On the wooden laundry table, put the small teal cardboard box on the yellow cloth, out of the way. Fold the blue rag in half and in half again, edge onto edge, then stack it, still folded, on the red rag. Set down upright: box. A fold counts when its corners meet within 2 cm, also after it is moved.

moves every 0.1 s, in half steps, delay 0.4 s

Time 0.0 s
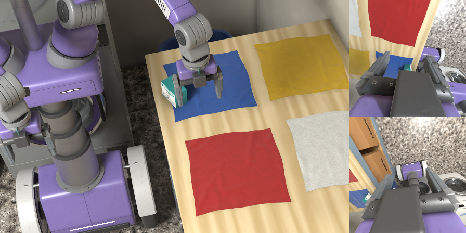C549 R381788471500600500402500482094e333706524 L487788511500600500402500482094e447702568

hold
L495506510500498500500
L490514527500494500496
L481524549500490500500
L473536570500484500497
L468542581500482500500
L466544585500482500500
L466544585500482500500
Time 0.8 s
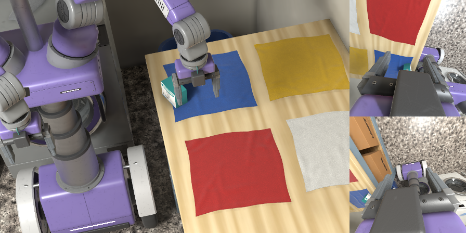C549 R381788471500600500402500482094e333706524 L486790515500600500402500479090e446701570

L466544585500482500495
L466544585500482500500
L466544587500482502497
L468544583500482502500
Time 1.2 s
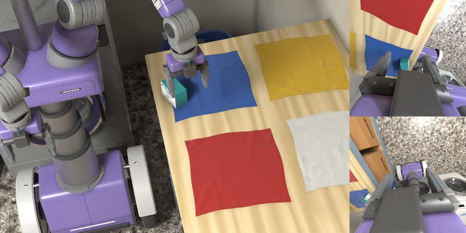C549 R381788471500600500402500482094e333706524 L479800533500600500406500466087e442697579

L470542578502482500500
L474532562502486500500
L483520539500492500500
L491510521500496500500
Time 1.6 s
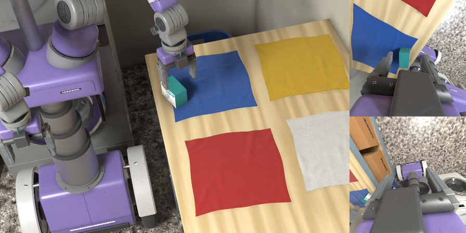C549 R381788471500600500402500482094e333706524 L472808549500600500411500455079e439694587

L499504510
hold
L500500500
hold
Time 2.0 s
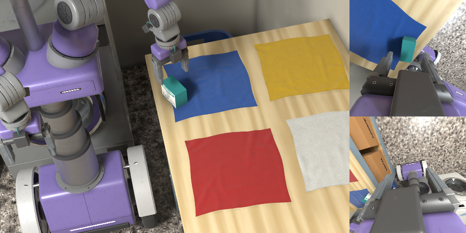C549 R381788471500600500402500482094e333706524 L466816563500600500416500446079e438693591

hold
L500504500500500500497
L500526500
L500552500
L500572498500500500497
L498580500
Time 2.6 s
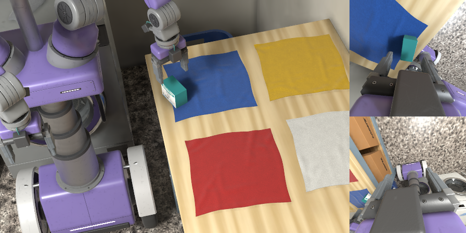C549 R381788471500600500402500482094e333706524 L466816564500600500416500445079e438693591

L498570500500500500497
L498552500
L500528500500500500497
hold
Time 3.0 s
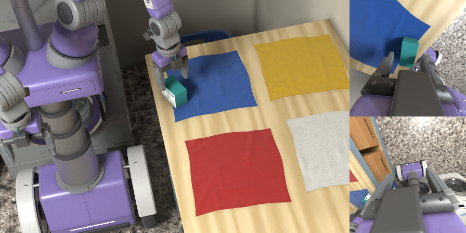C549 R381788471500600500402500482094e333706524 L466826564500600500416500445073e445698583

L500500500500502498497
hold
L500498500500500500497
hold
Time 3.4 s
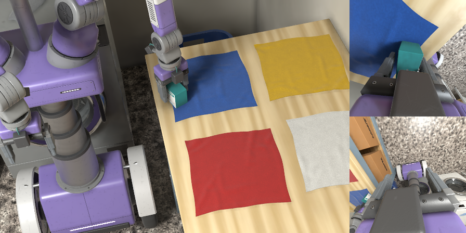C549 R381788471500600500402500482094e333706524 L466838564499600500416500445067e454706573

L500500500500500500497
hold
L500500500500500500497
hold
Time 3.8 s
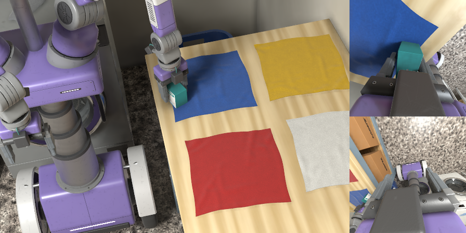C549 R381788471500600500402500482094e333706524 L466838564500600500416500446061e453706573

L500500500500500500497
L500500500
L500500500500500500497
hold
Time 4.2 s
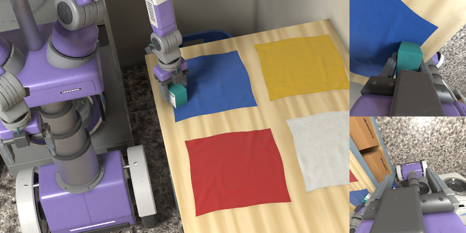C549 R381788471500600500402500482094e333706524 L466838564500600500416500446055e453706573

L500500500500500500497
hold
hold
hold
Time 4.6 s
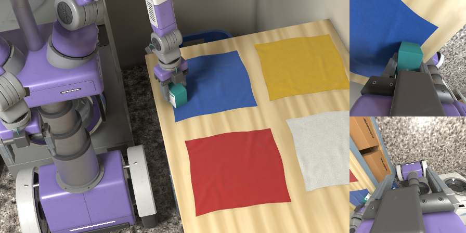C549 R381788471500600500402500482094e333706524 L466838564500600500416500446050e453706573

hold
L506474502
L518448505
L543442513500502500500
L566450521500506500500
L586472526500510500500
L596492529500510500500
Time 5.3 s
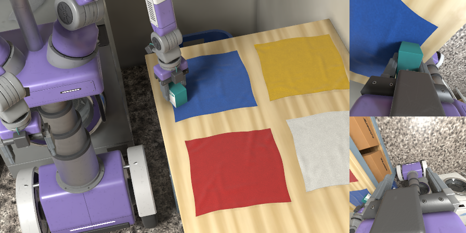C549 R381788471500600500402500482094e333706524 L467836564500600500416500446049e452704575

L600500529500512500500
L598500529500512500500
L598500531500512500500
L598500531500512500500
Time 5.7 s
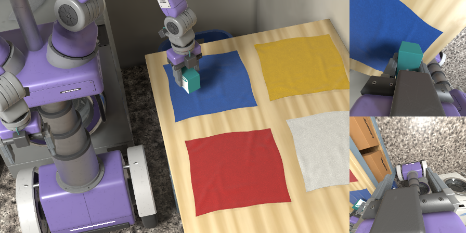C549 R381787471500600500402500482094e333706524 L480825568500600500414500449049e449700585

L598500529500512500500
L600502529500510498500
L600500531500510498500
L600500531500512498500
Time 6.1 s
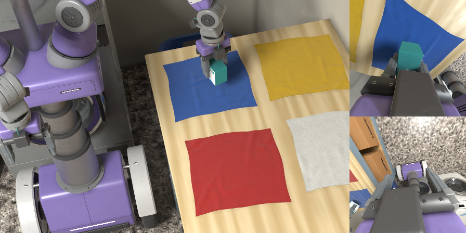C549 R381788471500600500402500482094e333706524 L502825575500600500410500457049e458707587

L600500529500512498500
L598500529500510498500
L592504527500510498500
L584508524500510498500
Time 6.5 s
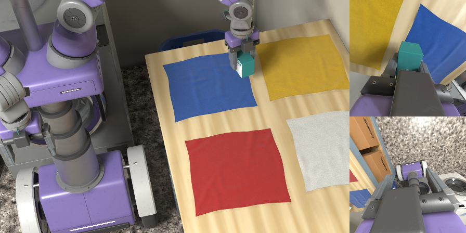C549 R381788471500600500402500482094e333706524 L523825581499600500406499465049e467718589

L565524517500508498500
L541548511
L521556507
L508542503
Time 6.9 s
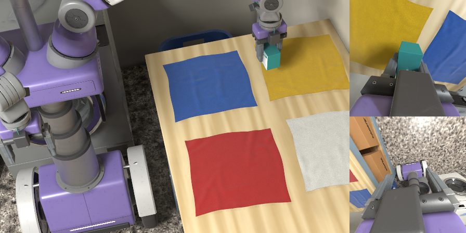C549 R381788471500600500402500482094e333706524 L542826587499600500404499472049e477735591

L504522500
L502508500
hold
hold
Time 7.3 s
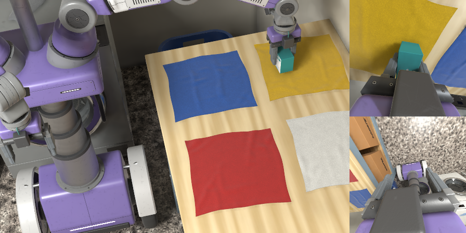C549 R381788471500600500402500482094e333706524 L554835590499600500403499476049e483754592

hold
L500502500500500500528
hold
hold
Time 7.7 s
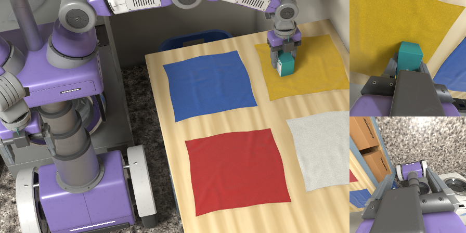C549 R381788471500600500402500482094e333706524 L554838590500600500403500476049e483756591

hold
hold
hold
L500484500
L500458500
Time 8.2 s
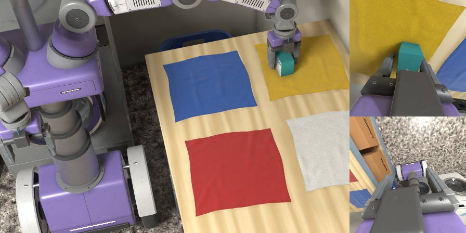C549 R381788471500600500402500482094e333706524 L554838590500600500403500476069e483756591

L498430500
L494408502
L477418510
L452454524500504502500
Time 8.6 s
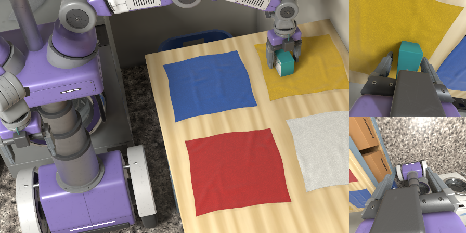C549 R381788471500600500402500482094e333706524 L554836590500600500403500476077e483755592

L432484535500504502487
L419502540500504500500
L409514543502506500462
L407526545
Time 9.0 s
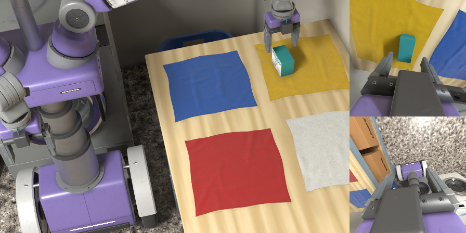C549 R381788471500600500402500482094e333706524 L551819592500600500403500477077e480741592

L411534544500504502460
L428532535500504502466
L450522524
L473512512500502502500
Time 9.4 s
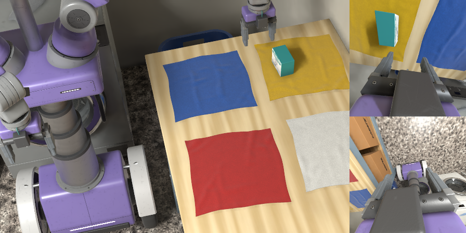C549 R381788471500600500402500482094e333706524 L533820601501600501402501481069e470723597

L488504505
hold
hold
hold
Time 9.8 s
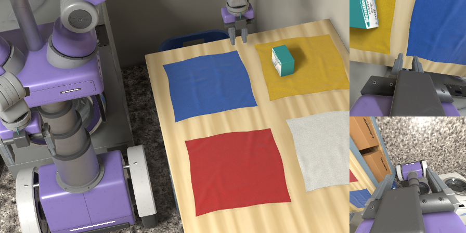C549 R381788471500600500402500482094e333706524 L519826608500600501402500483027e465716600

L498526506500498500500
L499552514
L499564516498496500500
L501562512
L498546506
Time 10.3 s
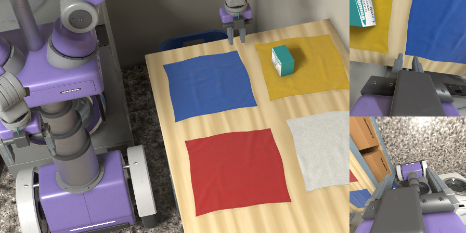C549 R381788471500600500402500482094e333706524 L518826608500600501401500483027e465715601

L500526500
L500510498
L500504500
hold
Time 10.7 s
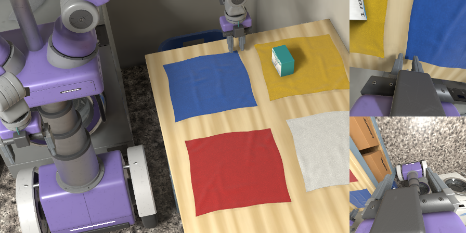C549 R381788471500600500402500482094e333706524 L518838611499600500402499481027e470723603

hold
L498504498500500498491
L494504498
L490502497500500500482
L488502497
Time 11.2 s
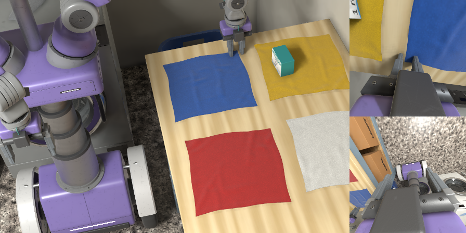C549 R381788471500600500402500482094e333706524 L518841611500600500402499481027e471725603

L488504497500500500473
L490502499
L494502498
hold
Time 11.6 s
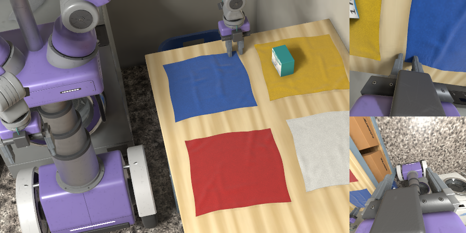C549 R381788471500600500402500482094e333706524 L517841611500600500402500481025e471724603

hold
hold
L500498500
L496496500
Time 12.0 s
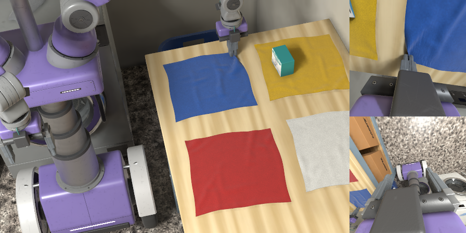C549 R381788471500600500402500482094e333706524 L515841611500600500402500481002e470723603

L482498497
L467498492
L465484492500500504500
L468464494499500510500
L462440495497500518500
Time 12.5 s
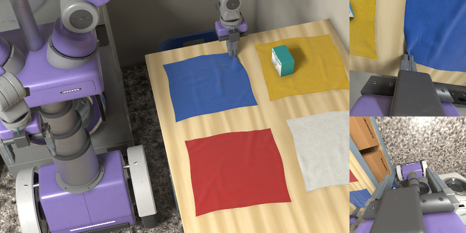C549 R381788471500600500402500482094e333706524 L514841610500600500402500481002e470723603

L449424492496502524500
L431428487496502524500
L417440486496500522500
L409460484497500516500
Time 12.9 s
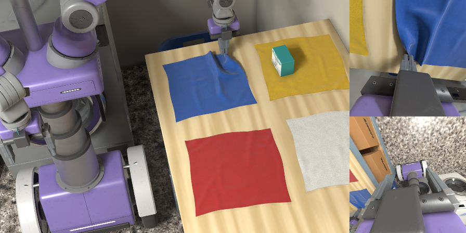C549 R381788471500600500402500482094e333706524 L506836609495600499402495481002e466718602

L405478483498502506500
L405500483501502492500
L411518484503502482500
L427538487504502476500
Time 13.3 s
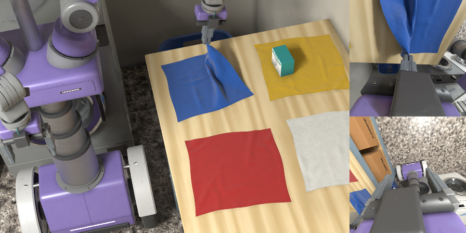C549 R381788471500600500402500482094e333706524 L491821606479598496404479482002e457707600

L443550490504500474500
L463552493503500484500
L480546497
L492528499
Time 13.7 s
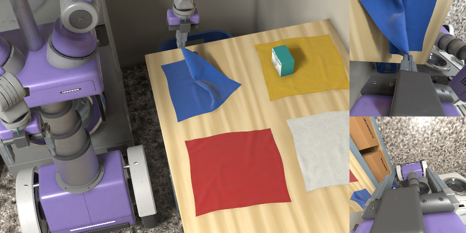C549 R381788471500600500402500482094e333706524 L471823603487599498402487483002e446698598

L498512500
L500502500
hold
hold
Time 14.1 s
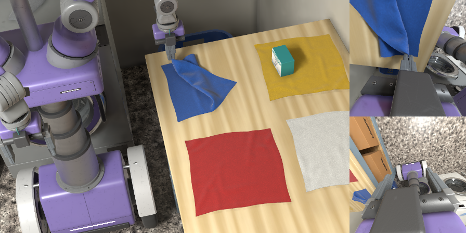C549 R381788471500600500402500482094e333706524 L463833602497600500401497483002e449701599

hold
L492510499500494504500
L482522497501490508500
L484530497500492506500
L490532499500496502500
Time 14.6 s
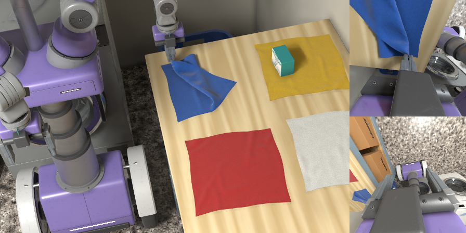C549 R381788471500600500402500482094e333706524 L463834602497600500401497483002e451702599

L494522498
hold
hold
hold
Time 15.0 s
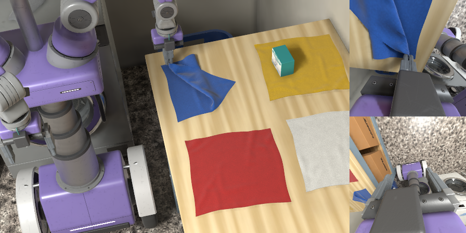C549 R381788471500600500402500482094e333706524 L461838601493600500403493478002e455705599

L500500500500500502514
hold
hold
hold
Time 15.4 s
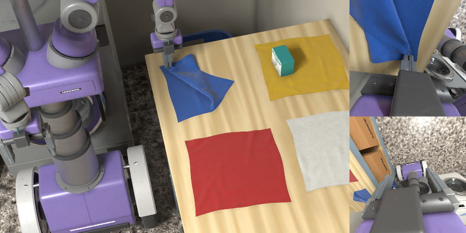C549 R381788471500600500402500482094e333706524 L460840601493600500403493478002e457707599

hold
hold
L502486500
L504460500
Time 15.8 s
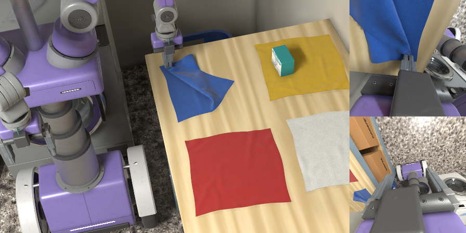C549 R381788471500600500402500482094e333706524 L460840601492600500403493478007e457707599

L523450490500490500500
L556460476498474500500
L582474464498462500504
L591486459498456502500
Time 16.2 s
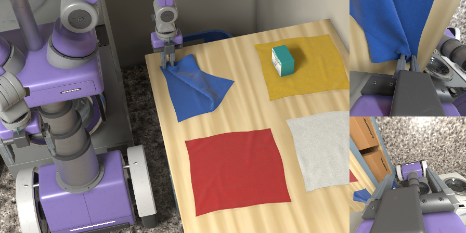C549 R381788471500600500402500482094e333706524 L460839601492600500403493478016e456706599

L593490457498456502506
L591490459500456500500
L591490459500456500500
L593492459498456500500
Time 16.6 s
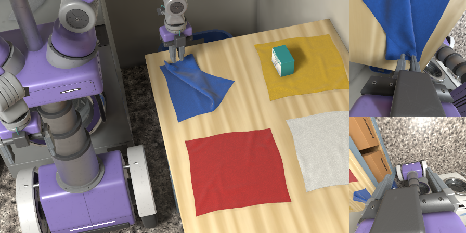C549 R381788471500600500402500482094e333706524 L469831597493600498407493465016e451701596

L591492459498458500503
L587490462498460500500
L572492469498466500500
L549496478500478500500
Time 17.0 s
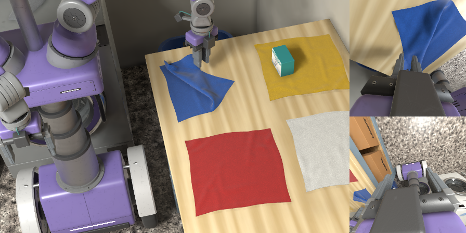C549 R381788471500600500402500482094e333706524 L491828587493600495426491433022e456706591

L525498488500488498500
L510498495
L502500500500498500500
hold
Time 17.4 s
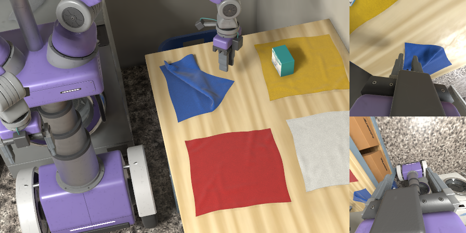C549 R381788471500600500402500482094e333706524 L510826579494599492449490415025e463712587

hold
hold
hold
L494520502
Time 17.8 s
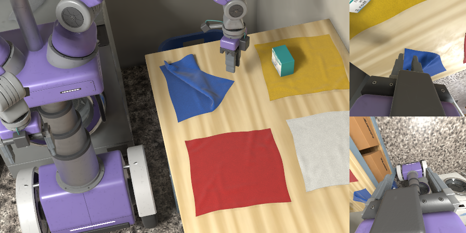C549 R381788471500600500402500482094e333706524 L513826577495600491454490412025e464714585

L488542505500498498500
L486556505
L488558505
L492548503
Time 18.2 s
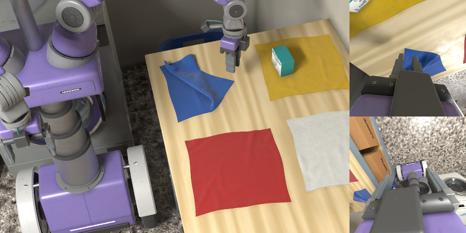C549 R381788471500600500402500482094e333706524 L513826577495600491454490412025e464714585

L496530502
L500514498
L500506496
L497502492
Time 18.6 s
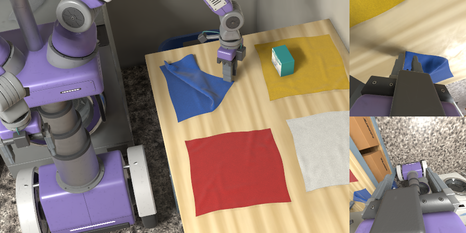C549 R381788471500600500402500482094e333706524 L510838579496600491455490411025e468719585

L495500490
L495500490
L495500492
L496494494
